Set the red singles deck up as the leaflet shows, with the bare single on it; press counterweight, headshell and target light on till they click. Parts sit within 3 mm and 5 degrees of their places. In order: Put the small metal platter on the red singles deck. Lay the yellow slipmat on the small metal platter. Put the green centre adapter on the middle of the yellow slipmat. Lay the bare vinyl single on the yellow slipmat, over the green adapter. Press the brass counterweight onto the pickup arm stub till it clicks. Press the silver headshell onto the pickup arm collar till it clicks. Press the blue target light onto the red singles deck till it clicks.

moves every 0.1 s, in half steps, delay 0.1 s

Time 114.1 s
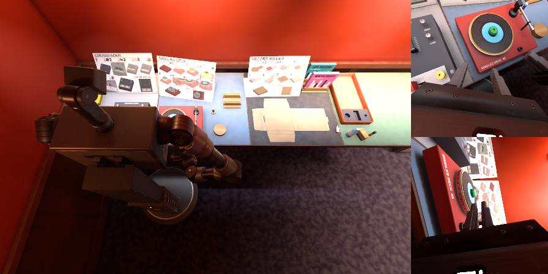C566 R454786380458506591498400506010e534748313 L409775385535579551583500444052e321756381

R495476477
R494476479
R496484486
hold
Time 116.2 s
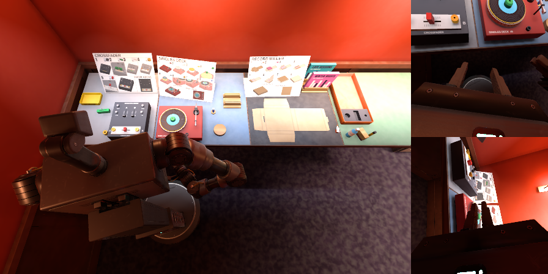C566 R441781347435507576496400505010e540746305 L397776343520579558595499469052e313756314

R504498489 L505498491 B476501440
B473502432
L499500502 B471502426
R499500502 B469502422
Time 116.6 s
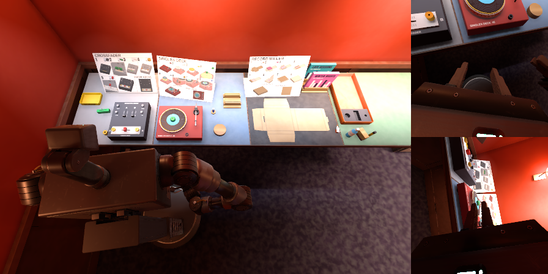C566 R455781331448506585497400505010e545746275 L411775335528579555588500453052e324756321

B468503421
B468503420
B470502426
B472502432
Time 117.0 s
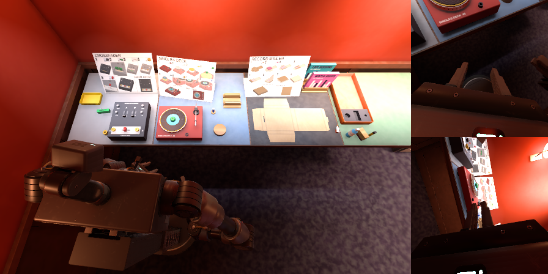C566 R469781308469506595498400506010e543746233 L426775322540579547576500434052e338756328

B475502440
B479501449
B484501461
B489501473
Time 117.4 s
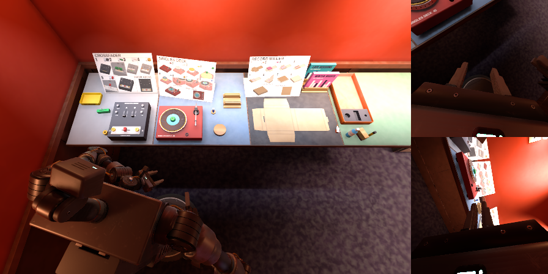C566 R475781288487506599499400506010e535746201 L436775309548579539562500422052e351756331

B494501485
R498500506 L499500504
hold
hold
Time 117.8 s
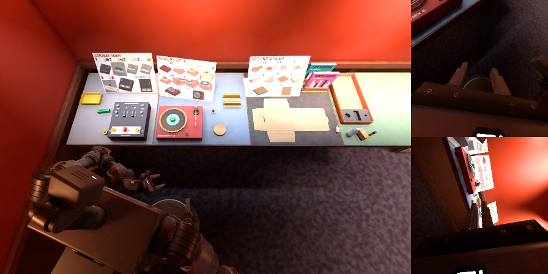C566 R477781282492506599500400506010e531746192 L439775305550579536558500419052e355756332

hold
L499500497
R501500498
hold
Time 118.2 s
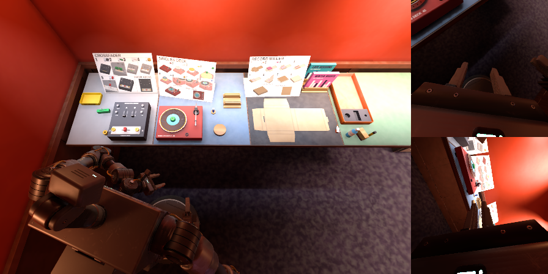C566 R476781283492506599500400506010e531746192 L439775306550579536558500419052e354756332

hold
L482510523497500501500 B500500500
L463522547496500501500
L445532564495498503500
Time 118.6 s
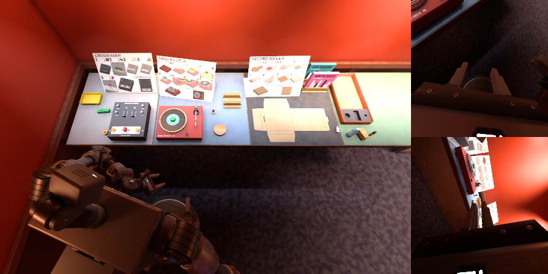C566 R477781283492506599500400506010e532746192 L438776307550579536558500419052e352755333

L439534568495498503500
L443530561496500501500
L452524549496500499500
L448526542497498501500
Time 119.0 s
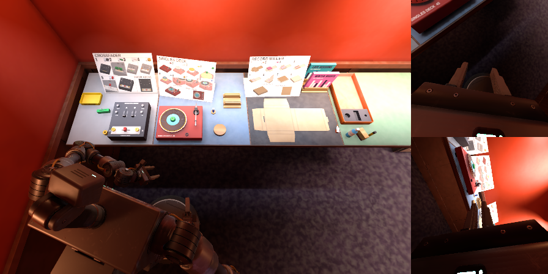C566 R476781283492506599500400506010e532746192 L427782320548581533559498419052e332747337

L442526541497498501500e435436529
L439524536497498501500
L441522531
L439522524500498500500
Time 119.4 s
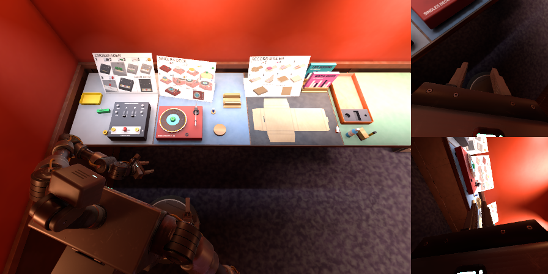C566 R477781283492506599500400506010e532746192 L416787328547582532560497420052e319735341

L432524521500496500500
L434520520
L438516521500496500500
L433518524502496501500
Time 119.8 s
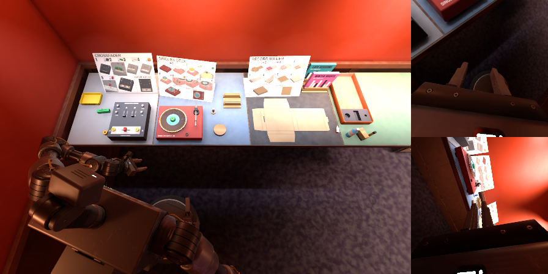C566 R476781283492506599500400506010e532746192 L403792332547582533561496421052e305730334

L427520524502496501500
L428518518503496499500
L436516514503494499500
L434516514503494499500
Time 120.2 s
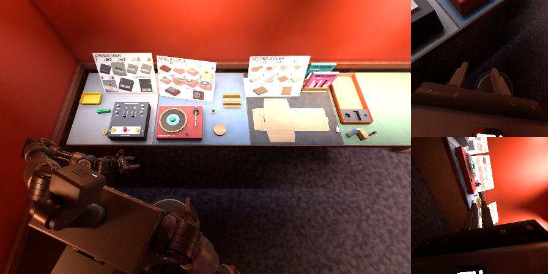C566 R477781283492506599500400506010e532746192 L390795337546582535563497423052e293722328

L431514517503494497500
L431514517505494497500
L436514514505494497500
L432514513505494497500
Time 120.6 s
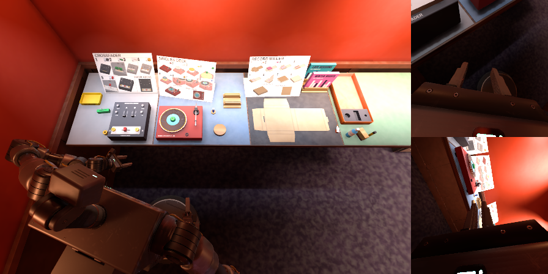C566 R477781283492506599500400506010e532746192 L376798340546580538567498425052e286714323

L427514516505492497500
L429514516505492497500
L436512514505492497500
L437512517508492496500
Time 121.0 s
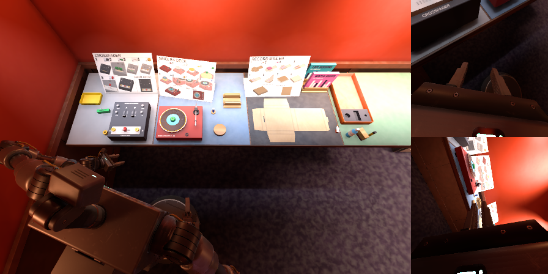C566 R476781283492506599500400506010e532746192 L363801343545578543570499429052e281708319

L434510520508490494500
L433508522508490494500
L437506523510490497500
L440508526510490497500
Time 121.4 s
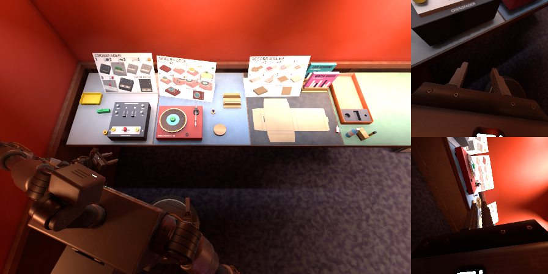C566 R476781283492506599500400506010e532746192 L350803347545574550574500433052e278703316

L441508531510490495500
L439506536511490493500
L437506542513488494500
L445504545511488493500e503506503
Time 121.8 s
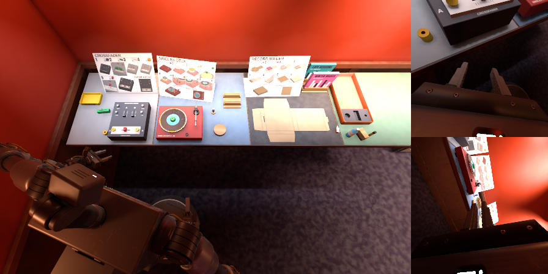C566 R476781283492506599500400506010e532746192 L338805354544569558579502438052e277702315

L453502545511488493500e506510506
L457500553513486492500
L455502559515484492500
L461502559513486492500
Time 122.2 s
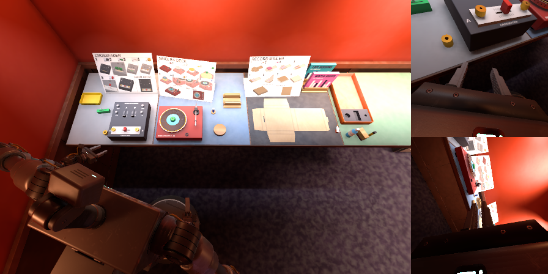C566 R476781283492506599500400506010e531746192 L329805362543563565583502444052e278704315

L467502561513486494500
L472500575515484492500
L474500590518482489500
L475496593518484489500
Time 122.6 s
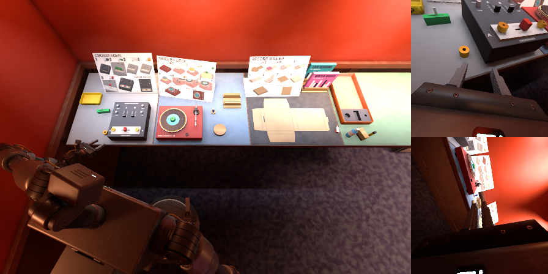C566 R476781283492506599500400506010e531746192 L321806376538553576589502454052e280709316

L480496578516486491500
L487496544508490494500
L496498518
hold
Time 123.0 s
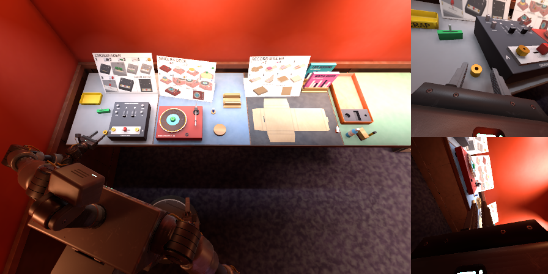C566 R476781283492506599500400506010e531746192 L317805391534542584593499462052e284717317

L501500498
hold
hold
L504518512
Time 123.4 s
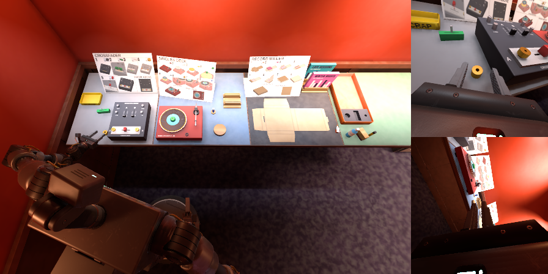C566 R476781283492506599500400506010e531746192 L317805391534542584593500463052e284717317

L507534523501500503500
L509544529
L508542526
L507538522
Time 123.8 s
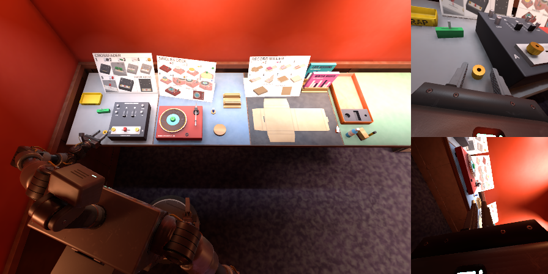C566 R476781283492506599500400506010e531746192 L318812395533542584593501463052e288723318

L507532517
L505518510
L503506505
hold
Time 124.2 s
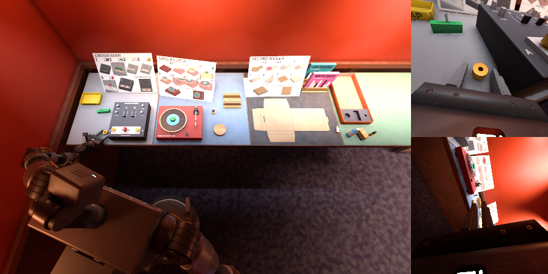C566 R476781283492506599500400506010e531746192 L319817398533542584593501463052e293729319

hold
L501500498500500500460
L501500498500500500460
L500500500500500500460
hold
L500500500500500500462
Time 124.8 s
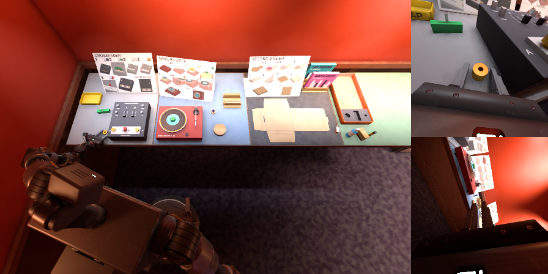C566 R476781283492506599500400506010e531746192 L319817398533542584593501463045e293729319

hold
L500496500
L501484498
L500468500
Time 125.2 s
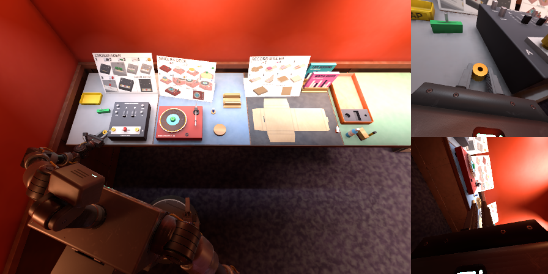C566 R476781283492506599500400506010e531746192 L319817398533542584593501463030e293729319

L498460499
L498464499
L500478500
hold
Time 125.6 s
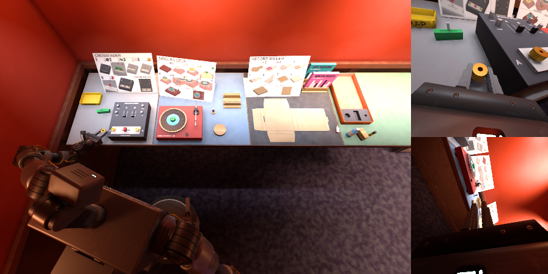C566 R476781283492506599500400506010e531746192 L319810398533542584593501463030e289723320

hold
L500498500
hold
L498496499494500494500
L498494499484496484500
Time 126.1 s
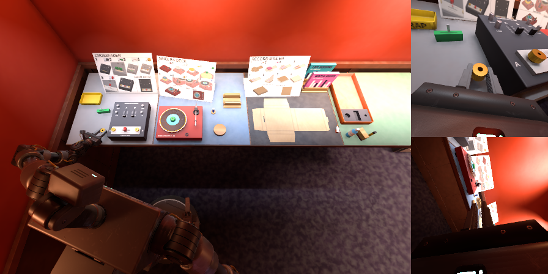C566 R476781283492506599500400506010e531746192 L319809399533542584593501463030e288722320

L495492503476494477500
L493490502471494473500
L493490502471496473500
L493490502473496474500
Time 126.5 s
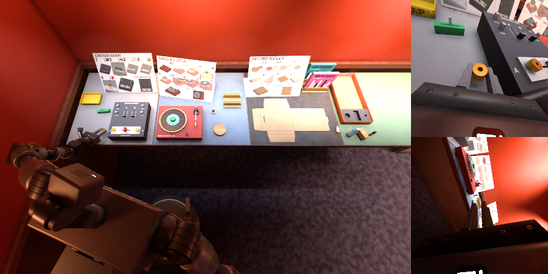C566 R476781283492506599500400506010e531746192 L318808399537549579593483467030e286717321

L493492502474496476500
L493492502472496478500
L495492503473496480500
L496492501473496480500
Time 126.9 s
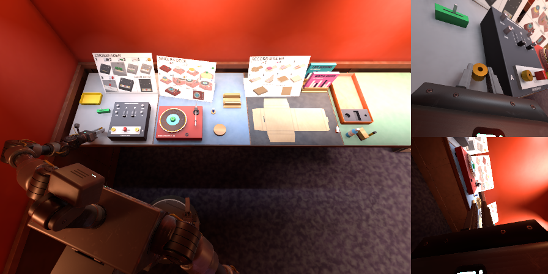C566 R476781283492506599500400506010e531746192 L317807399544557570589462475030e284711322

L496492499473496480500
L496492501471496480500
L496492501470498482500
L497492501472498482500
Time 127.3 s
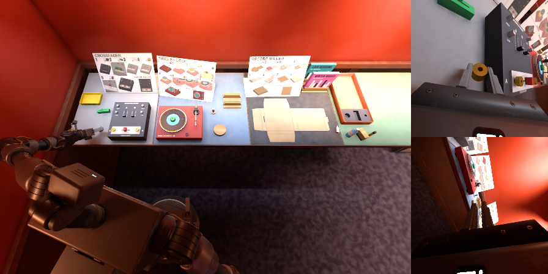C566 R476781283492506599500400506010e531746192 L316806399550563560584447487030e283707323

L498492499472498484500
L499494497470498483500
L499492497469498485500
L499492497471500486500
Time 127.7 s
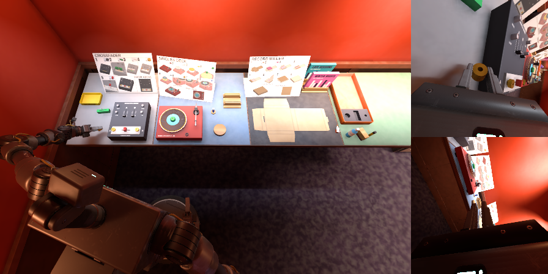C566 R476781283492506599500400506010e531746192 L316804399557568547577436500030e284706326

L499492497472500488500
L499494497472498490500
L499490496472498490500
L500488494469498492500
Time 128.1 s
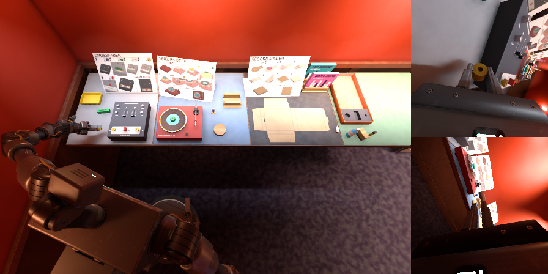C566 R476781283492506599500400506010e531746192 L315803399562570535572431512030e286706329

L500486494467498493500
L500484494468496494500
L500482494472496497500
L501482492473496499500
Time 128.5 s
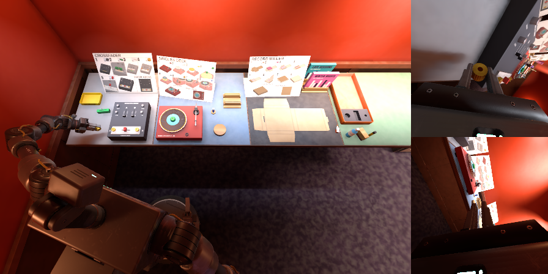C566 R476781283492506599500400506010e531746192 L315800398565573519567432530030e289705335

L503480491473496499500
L501478490474494502500
L504474489473492504500
L504472489472492507500
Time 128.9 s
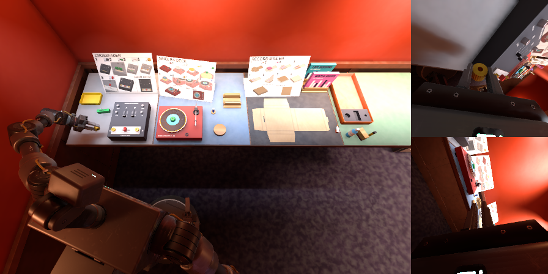C566 R476781283492506599500400506010e531746192 L315797396565576508565439545030e292702340

L504468487473490510500
L506462487475488511500
L505458485477486513500
L508454484478486514500
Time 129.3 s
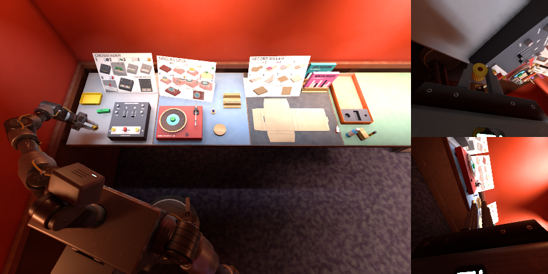C566 R476781283492506599500400506010e531746192 L316792394560580500565451558030e292696342

L508450482480486516500e482456490
L508444482481484519500
L505454485484488516500
L503474492
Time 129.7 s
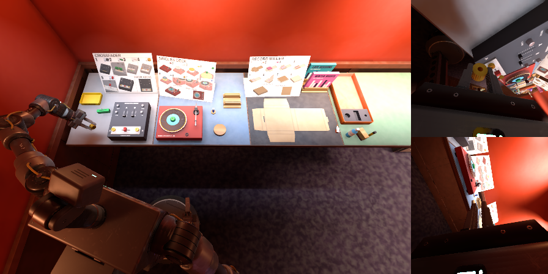C566 R476781283492506599500400506010e532746192 L317781390550586493563469572030e289688340

L501492498497498501500
hold
L500500500500500500500
hold
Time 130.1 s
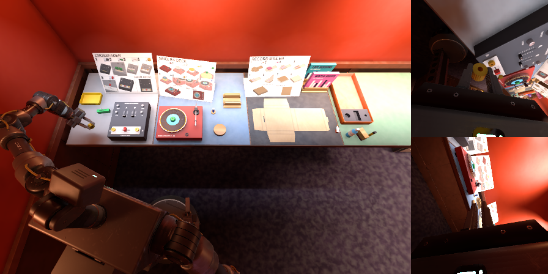C566 R477781283492506599500400506010e532746192 L318778389548588491561474575030e288686339

B503500494
B507500485
B512500473
L504500506 B517499462
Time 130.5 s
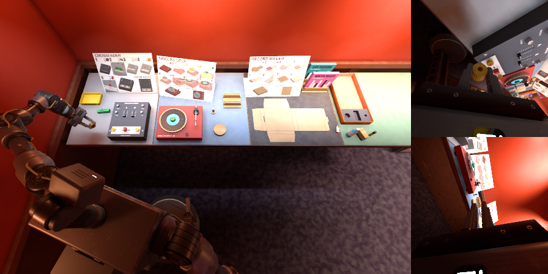C566 R477781282494506600500400506010e531746191 L320777392548587491563474573030e290686343

L506500506 B521499452
B525499444
R503500499 B529498436
B532498430
